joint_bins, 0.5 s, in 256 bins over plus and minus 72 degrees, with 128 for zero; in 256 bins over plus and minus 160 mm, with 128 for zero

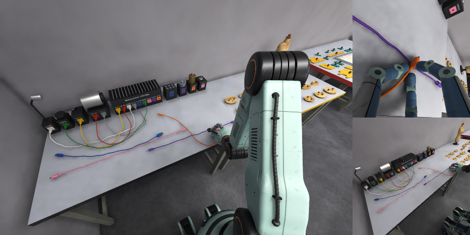R joints 31 39 141 -13 -64 63, 413 -224 19, 78 -27 -56, -2 -91 42, 15, tips 0 -14 147, 16 9 147, -12 7 147. Torso joints 255. Base. Camera 47 181 681, 62 -24 -75, -37 -93 0

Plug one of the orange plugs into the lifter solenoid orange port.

128 129 128 128 127 128 23 128 129 129 124 126 129 130 126 128 128 128 128 128
